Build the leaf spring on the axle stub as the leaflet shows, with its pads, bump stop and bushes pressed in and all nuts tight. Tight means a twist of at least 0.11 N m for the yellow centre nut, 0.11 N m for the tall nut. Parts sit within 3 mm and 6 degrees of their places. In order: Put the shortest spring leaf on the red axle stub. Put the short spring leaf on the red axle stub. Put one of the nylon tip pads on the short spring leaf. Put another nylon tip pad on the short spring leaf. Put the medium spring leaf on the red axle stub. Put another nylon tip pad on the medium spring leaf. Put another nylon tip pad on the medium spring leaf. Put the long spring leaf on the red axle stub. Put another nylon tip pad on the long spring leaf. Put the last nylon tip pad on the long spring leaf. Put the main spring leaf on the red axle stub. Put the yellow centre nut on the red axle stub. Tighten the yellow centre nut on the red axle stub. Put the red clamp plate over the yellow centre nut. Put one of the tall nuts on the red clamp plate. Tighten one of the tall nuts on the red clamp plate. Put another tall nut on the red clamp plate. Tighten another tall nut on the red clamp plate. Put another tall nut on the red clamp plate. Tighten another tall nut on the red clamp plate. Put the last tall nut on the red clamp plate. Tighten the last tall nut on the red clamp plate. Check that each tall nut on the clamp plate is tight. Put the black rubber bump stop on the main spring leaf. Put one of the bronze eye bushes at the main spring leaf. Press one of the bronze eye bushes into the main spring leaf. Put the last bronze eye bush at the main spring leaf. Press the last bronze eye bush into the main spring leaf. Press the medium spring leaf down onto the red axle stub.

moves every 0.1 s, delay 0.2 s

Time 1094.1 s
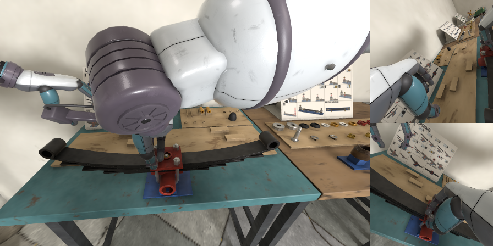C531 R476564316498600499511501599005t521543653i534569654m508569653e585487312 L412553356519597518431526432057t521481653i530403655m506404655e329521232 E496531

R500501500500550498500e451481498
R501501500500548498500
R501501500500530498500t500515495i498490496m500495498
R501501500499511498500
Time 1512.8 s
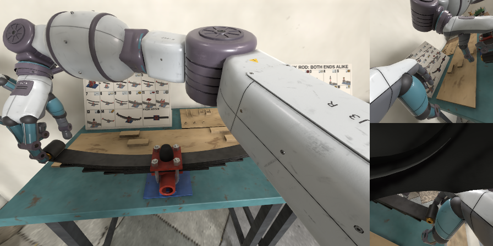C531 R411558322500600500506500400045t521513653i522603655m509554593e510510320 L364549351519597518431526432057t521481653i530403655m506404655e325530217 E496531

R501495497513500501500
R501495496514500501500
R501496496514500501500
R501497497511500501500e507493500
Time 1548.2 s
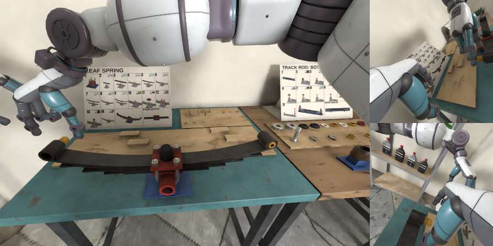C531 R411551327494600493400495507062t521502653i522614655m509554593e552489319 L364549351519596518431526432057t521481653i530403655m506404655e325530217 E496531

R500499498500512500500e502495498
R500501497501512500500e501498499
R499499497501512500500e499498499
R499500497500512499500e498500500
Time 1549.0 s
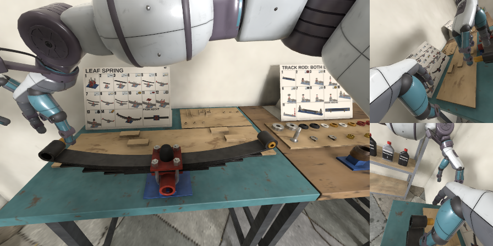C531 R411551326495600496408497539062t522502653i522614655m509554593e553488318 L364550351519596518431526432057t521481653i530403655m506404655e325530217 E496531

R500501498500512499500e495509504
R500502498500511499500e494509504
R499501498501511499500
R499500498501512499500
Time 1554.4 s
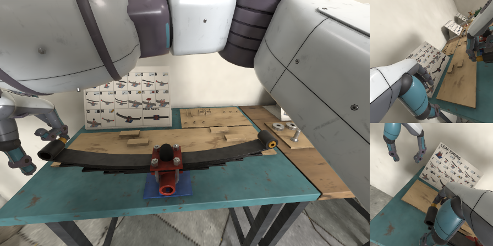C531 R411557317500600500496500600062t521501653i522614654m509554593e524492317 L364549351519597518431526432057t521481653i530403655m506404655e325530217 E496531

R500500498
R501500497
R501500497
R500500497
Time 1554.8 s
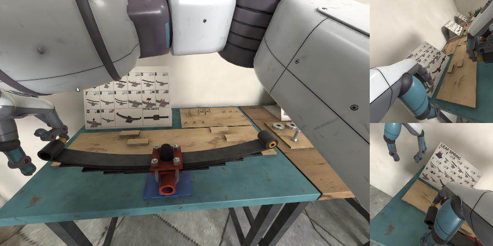C531 R411557317500600500496500600062t521501653i522614654m509554593e524492317 L364549351519597518431526432057t521481653i530403655m506404655e325529217 E496531

R500500497
hold
hold
hold
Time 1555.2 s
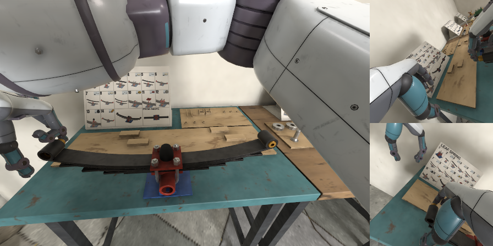C531 R411557315500600500496500600062t521501653i522614654m509554593e524492317 L364549351519597518431526432057t521481653i530403655m506404655e325530217 E496531

R500500499
hold
R500500498
hold
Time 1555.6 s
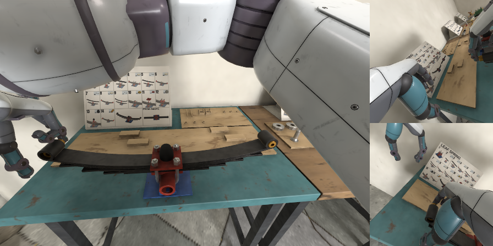C531 R411557315500600500496500600062t521501653i522614654m509554593e524491317 L364549351519597518431526432057t521481653i530403655m506404655e325529217 E496531

R500500498
hold
hold
hold
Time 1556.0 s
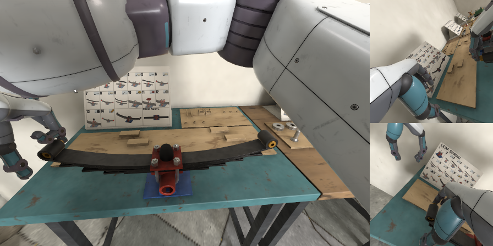C531 R411557314500600500496500600062t521501653i522614654m509554593e524491317 L364549351519597518431526432057t521481653i530403655m506404655e325530217 E496531

R499499499
R499499498
R500500498
R501501498
hold
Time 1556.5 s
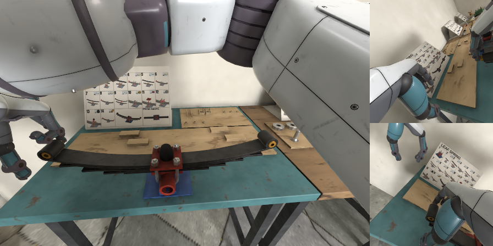C531 R411557314500600500496500600062t521501653i522614654m509554593e523491317 L364549351519597518431526432057t521481653i530403655m506404655e325529217 E496531

R501500498
hold
hold
hold
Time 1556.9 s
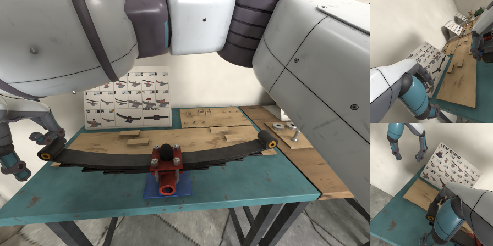C531 R412557313500600500496500600062t521501653i522614654m509554593e523491317 L364549351519597518431526432057t521481653i530403655m506404655e325529217 E496531

hold
R500500499
hold
R499500498
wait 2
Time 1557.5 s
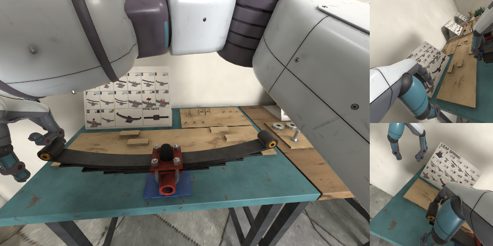C531 R412557313500600500496500600062t521501653i522614654m509554593e523491317 L364549351519597518431526432057t521481653i530403655m506404655e325530217 E496531

hold
hold
R500500499
hold
R500499499
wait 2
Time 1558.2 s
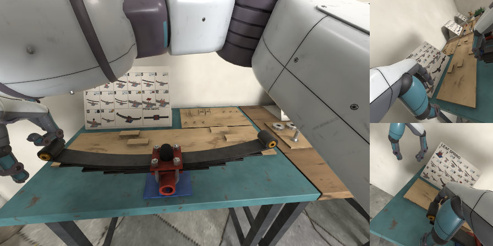C531 R411557312500600500496500600062t521501653i522614654m509554593e523491317 L364549351519597518431526432057t521481653i530403655m506404655e325530217 E496531

hold
R500500502
R500500504
R499500507
R499500510
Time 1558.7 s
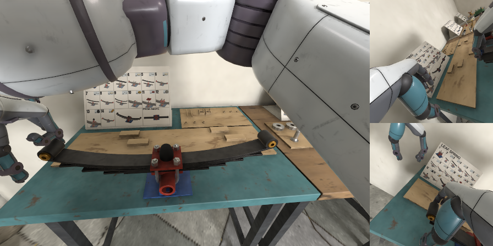C531 R411557312500600500496500600062t521501653i522614654m509554593e523491317 L364549351519597518431526432057t521481653i530403655m506404655e325530217 E496531

R499500513
R499501515e504500501
R500501514
R500501512
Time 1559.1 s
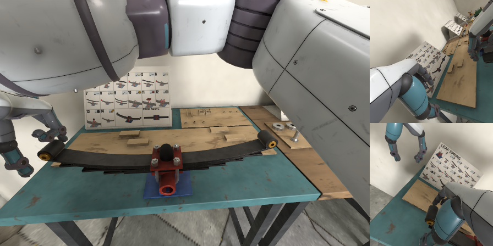C531 R411557316500600500496500600062t521501653i522614654m509554593e524492318 L364549351519597518431526432057t521481653i530403655m506404655e325530217 E496531

R500501509
R499501506
R499500504
hold
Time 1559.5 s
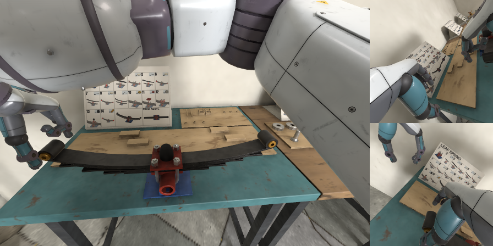C531 R411558321500600500496500600062t521501653i522614654m509554593e525493318 L364549351519597518431526432057t521481653i530403655m506404655e325530217 E496531

hold
hold
R500500501
hold
R500500502
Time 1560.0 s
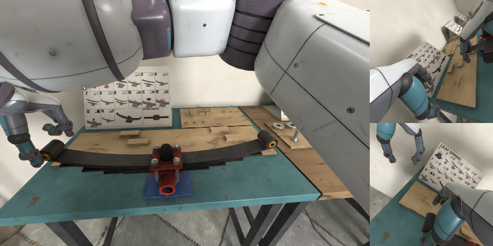C531 R411558322500600500496500600062t521501653i522614654m509554593e525493318 L364549351519597518431526432057t521481653i530403655m506404655e325530217 E496531

hold
hold
R500500501
hold
hold
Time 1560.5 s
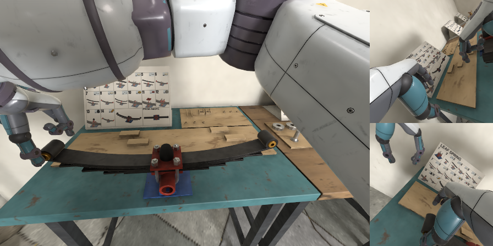C531 R411558323500600500496500600062t521501653i522614654m509554593e525493318 L364549351519597518431526432057t521481653i530403655m506404655e325530217 E496531

hold
Rt500501500
R500501500
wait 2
R500500501
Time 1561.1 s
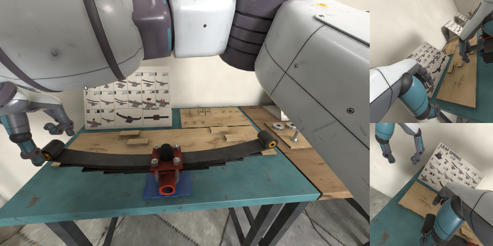C531 R411558323500600500496500600062t522501653i522614654m509554593e525493318 L364549351519597518431526432057t521481653i530403655m506404655e325529217 E496531

hold
Rt500501501
hold
Rt500499500i500501500 Lt500501501i500498500m500498500
R500499497t500496500i500504500 Lt500505501i500495500m500494500
R500499495t500491499i500508500 Lt500508500i500492500m500491500
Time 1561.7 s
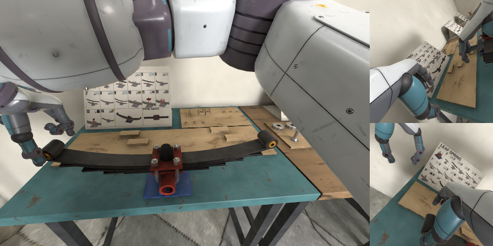C531 R411558324500600500496500600062t521502654i522614654m509554593e525493318 L364549351519597518431526432057t521481653i530403655m506404655e325529217 E496531

R501497492t500490500i500510500 Lt500510500i500490500m500489500
R502494491t500490499i500510499 Lt500511500i500489500m500489500
R501485493t500493499i500507499 Lt500512500i500489500m500489500
R501477496e502487495 Lt500512500i500489500m500489500
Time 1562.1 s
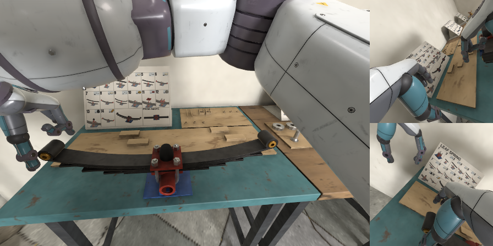C531 R411557321500600500496500600077t521491653i521624654m509554593e525493318 L364549351519597518431526432076t521490653i530394655m506393655e325529217 E496531

R502470497 Lt500512500i500489500m500489500
R504468494500499500500 Lt500511499i500489499m500489499
R512471487500496500500e514485495 Lt500510498i500490498m500489499
R520475481500494500500 Li500494499m500492500
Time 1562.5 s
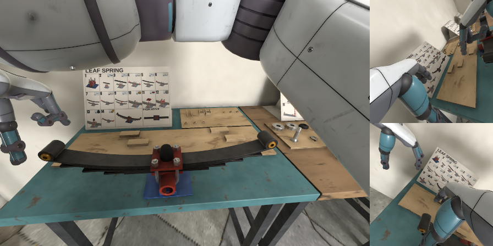C531 R412547319500600500496500600084t521487652i521629653m509554593e526489316 L364549351519596518431526432106t521506654i530378655m506379655e325530218 E496531

R526478478500493500500
R528479477499493500500 Li500499500
R530483479499494500500e531491499
R533489480499494499500
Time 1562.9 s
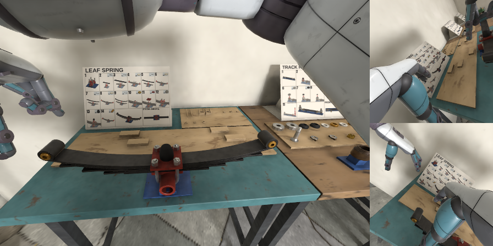C531 R420536311500600501487499599084t521486652i521629653m509554593e534483315 L364549351519596518431526432119t521513652i530370654m506369655e325530217 E496531

R535492480499494499500
R535494480499494499500
R534495481499495500500e532498498
R532495482499495500500
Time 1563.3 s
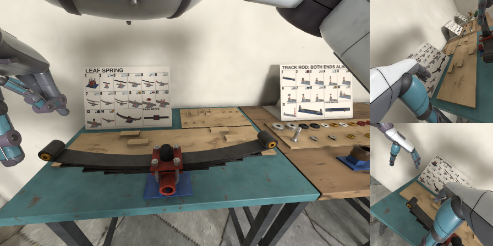C531 R434532302499600500478499598084t521486652i521629653m509554593e548480315 L364549351519596518431526432119t521513652i530370653m506369655e325530217 E496531

R529496484499495499500
R526497486499496499500
R521498487500497499500
R517499489500497499500
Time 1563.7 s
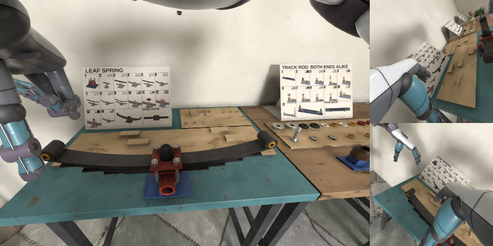C531 R447530295499600500471499596084t521486652i521629653m509554593e561480314 L364549351519596518431526432119t521513652i530370653m506369655e325530218 E496531

R513499491
R509499494499499500500
R505499497
hold
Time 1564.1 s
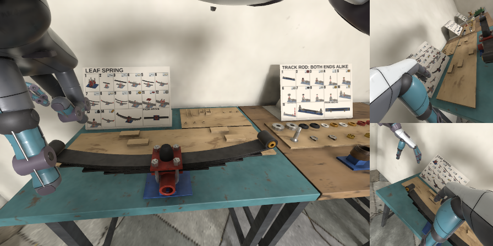C531 R454529291500600501468499595084t521486652i521629653m509554593e567480313 L364549351519596518431526432119t521513652i530370653m506369655e325530217 E496531

hold
hold
hold
hold
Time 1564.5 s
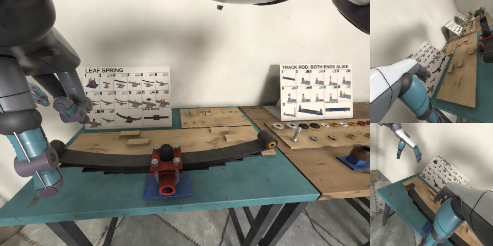C531 R455529290499600500467500595084t521486652i521629653m509554593e569481313 L364549351519597518431526432119t521513652i530370653m506369655e325530217 E496531

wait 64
R498502502t500507501i500490502
R496504505500501500500t500511501i500488502
R493507509500502499500t500513501
R491509513500503500500t500506500i500493500e492501502
R487513518500504500500t500502500i500499500
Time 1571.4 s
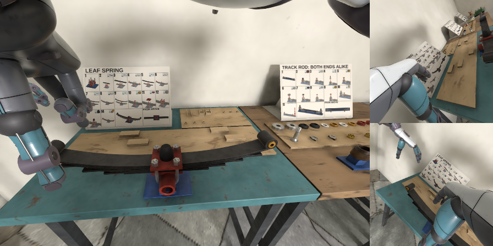C531 R454530291500600500468500595071t522495653i522619654m509554593e568481314 L364549351519597518431526432119t521513652i530370653m506369655e325530217 E496531

R484516521500505500500t500506501i500493501m500500499
R481520524500506500500t500502500i500499500m500501500
R478521527501507500500
R478520529501507501500
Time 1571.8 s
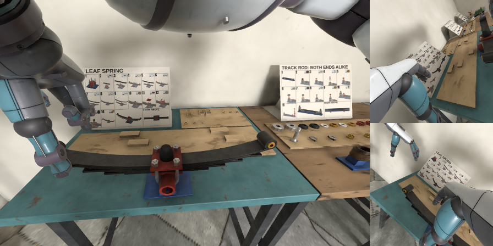C531 R448536299500600499474501597061t522502654i522613655m509554593e563484316 L364550351519597518431526432119t521513652i530370653m506369655e325530218 E496531

R479519528501507501500e481508505
R480518528501507500500
R480518527501506500500m500499500
R481520526501506501500
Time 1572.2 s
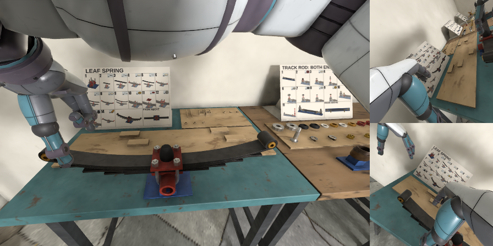C531 R439545311500600499484501599062t522501653i522614654m509555593e555488318 L364550351519597518431526432119t521513652i530370653m506369655e325530217 E496531

R484524523501506501500e484512505
R490530515501504501500
R495536507500503501500
R498535502e494515505
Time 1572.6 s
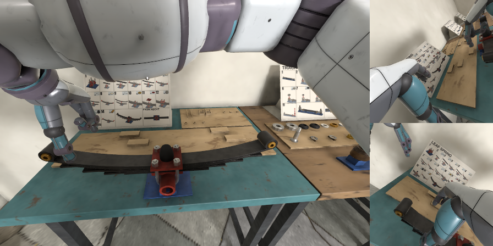C531 R432554321500600500493500600062t522501653i522614654m509554593e547492321 L364550351519597518431526432119t521513652i530370653m506369655e325530217 E496531

R498530501501501500500
R497524501501501500500
R497519502
R499512504
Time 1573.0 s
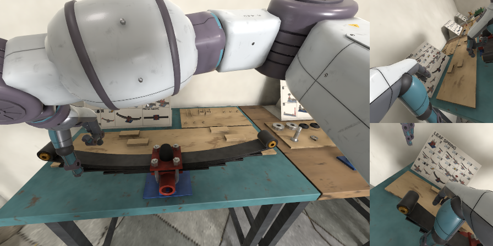C531 R430567322500600500495500600062t522501653i522614654m509554593e543498323 L364549351519597518431526432119t521513652i530370653m506369655e325530217 E496531

R500506504
R500502503
hold
hold
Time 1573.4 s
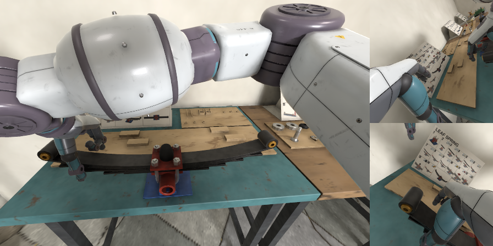C531 R430572324500600500496500600062t522501653i522614654m509554593e542502324 L364549351519597518431526432119t521513652i530370653m506369655e325529217 E496531

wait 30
R500500501
R500500502
R500500502
R500500502
hold
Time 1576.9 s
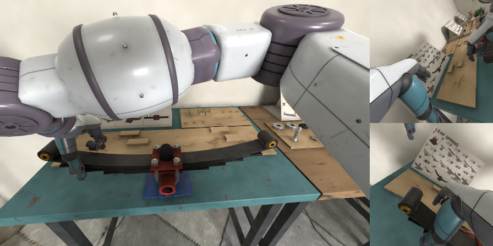C531 R430572324500600500496500600062t522501653i522614654m509554593e542502324 L364549351519597518431526432119t521513652i530370653m506369655e325530217 E496531

R500501501
R500501501t500501500
R500501502
hold
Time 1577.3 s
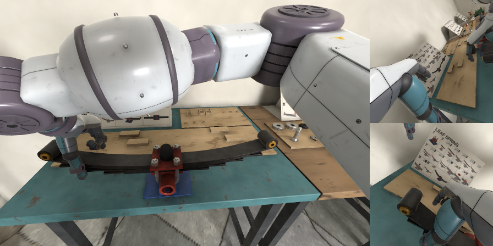C531 R430572325500600500496500600062t522501653i522614654m509554593e543502324 L364549351519597518431526432119t521513652i530370653m506369655e325530217 E496531

hold
Rt500503501
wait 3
Rt499504500
hold
hold
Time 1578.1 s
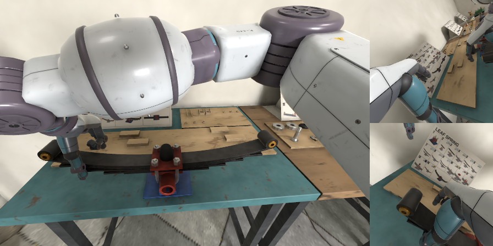C531 R430572325500600500496500600063t521501653i522614654m509554593e543503324 L364549351519596518431526432119t521513652i530370653m506369655e325530218 E496531

hold
Rt500504500
hold
hold
hold
Rt500505501
hold
hold
hold
hold
hold
hold
hold
hold
Rt500505500
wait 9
R499500502t500505501
hold
hold
hold
R500501502
Rt501506500
hold
hold
Rt501507501
hold
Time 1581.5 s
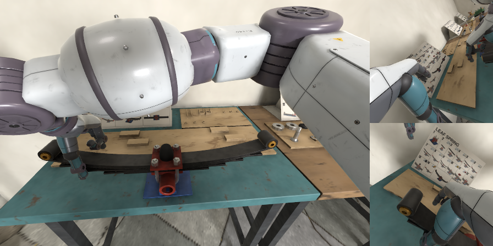C531 R429572326500600500496500600062t521501653i522614654m509554593e542503324 L364549351519596518431526432119t521513652i530370653m506369655e325530218 E496531

hold
hold
Rt501507501
hold
hold
hold
Rt501508500
hold
hold
hold
hold
hold
hold
Rt502508501
hold
hold
hold
Rt501508501
hold
hold
hold
Rt501508501
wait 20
Rt501509500
hold
hold
hold
Rt501508501
hold
hold
hold
hold
hold
hold
hold
R500501503
hold
R500500504
hold
hold
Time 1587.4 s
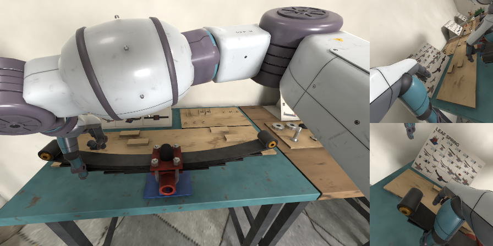C531 R429572326500600500496500600062t521501653i522614654m509554593e543503325 L364549351519596518431526432119t521513652i530370653m506369655e325530218 E496531

Rt501510501
hold
hold
hold
Rt501511501
hold
hold
hold
hold
R500500504t501512501
hold
R500501504
hold
R500500504t501513501
hold
hold
Rt501514501
hold
hold
Rt501515501
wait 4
Rt501516501
hold
Rt500516501
hold
hold
Rt501516500
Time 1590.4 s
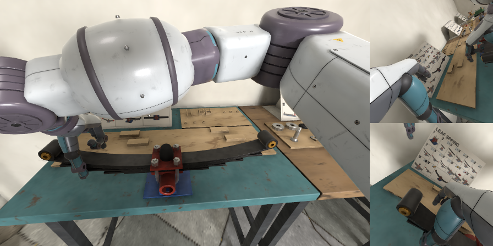C531 R429572326500600500496500600062t521501653i522614654m509554593e543503325 L364549351519596519431526432119t521513652i530370653m506369655e325530218 E496531

hold
Rt501517500
hold
hold
hold
Rt500516501
hold
hold
hold
Rt501517501
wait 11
R500500503
R500500500
R500500498t500517501
R501500497t500515501e499496499
R501499495
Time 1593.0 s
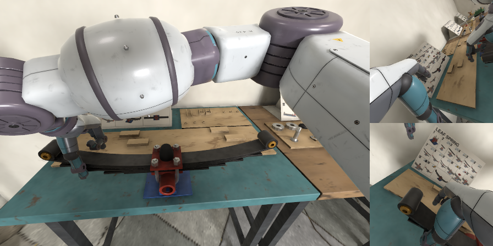C531 R429572325500600500496500600059t521504654i522614654m509554593e543503325 L364549351519596518431526432119t521513652i530370653m506369655e325530218 E496531

R501498494t500509500
Rt500506500
Rt500501500
Rt500498499
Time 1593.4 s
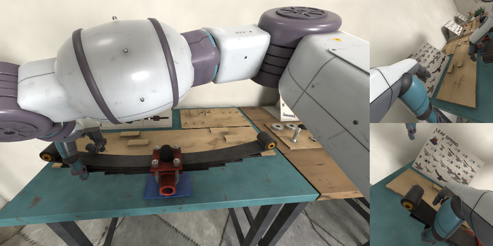C531 R430573323500600500496500600050t522513654i522614654m509554593e542503324 L364550351519597518431526432119t521513652i530370653m506369655e325530218 E496531

Rt500496499
Rt500495499
Rt500493500
Rt500493500
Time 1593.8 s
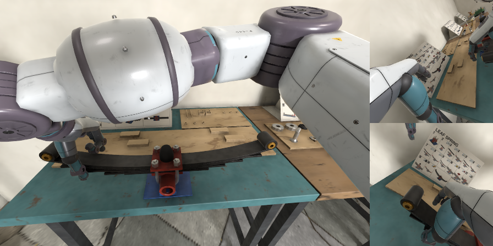C531 R430573323500600500496500600053t522510654i522614654m509554593e542503324 L364550351519597518431526432119t521513652i530370653m506369655e325530218 E496531

hold
Rt500497500
hold
hold
hold
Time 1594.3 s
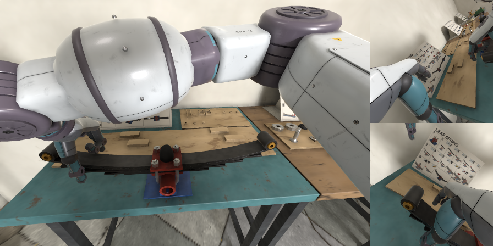C531 R430573323500600500496500600062t521502654i522614654m509554593e542503324 L364550351519597518431526432119t521513652i530370653m506369655e325530218 E496531

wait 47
R500501501
R500502504
R500502505
R500501505
R500500505
R500500505
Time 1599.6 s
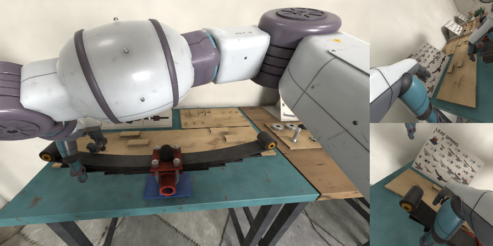C531 R430573324500600500496500600062t521502654i522614654m509554593e542503325 L364550351519597518431526432119t521513652i530370653m506369655e325530218 E496531

R500500504
R500500503
R500500503t500502500
R499500503
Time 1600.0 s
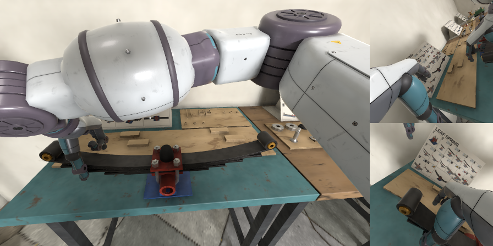C531 R430573326500600500496500600063t521500653i522614654m509554593e543504325 L364550351519597518431526432119t521513652i530370653m506369655e325530218 E496531

R499500503t500504500
Rt500506500
R500500502
Rt501508501
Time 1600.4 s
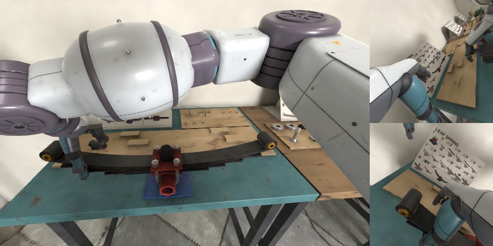C531 R430573327500600500496500600066t521497653i522614654m509554593e543504325 L364550351519596518431526432119t521513652i530370653m506369655e325530218 E496531

hold
Rt501509501
Rt501510501
hold
Rt501511501
Rt501512501
hold
Rt501513501
hold
Rt501513501
Rt501514501
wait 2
Rt501515501
Rt501515502
hold
Rt501515501
Rt501515501
Rt501515501
hold
